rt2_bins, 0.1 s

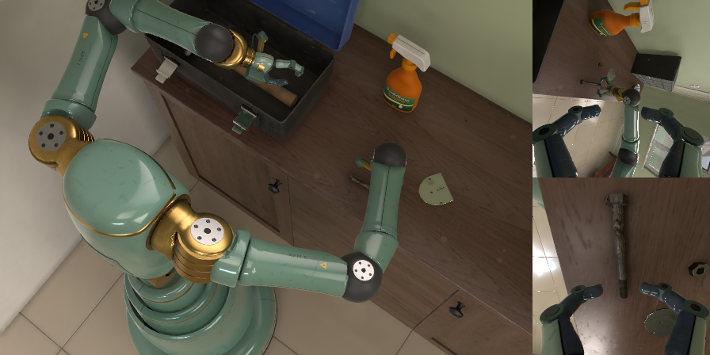R 407 -326 30, 0 0 -100, 100 9 0, 32, tips 0 -22 85, 0 21 85. L 407 -104 288, 39 -72 -58, 27 -51 82, 35, tips 0 23 85, 0 -23 85. Camera -65 -473 1337, 25 26 -93, 60 -80 -6

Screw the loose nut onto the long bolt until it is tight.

0 128 128 128 128 128 128 157 128 128 128 128 128 128 128 128 128 128 128 128 148 128 128 128 128 128 128
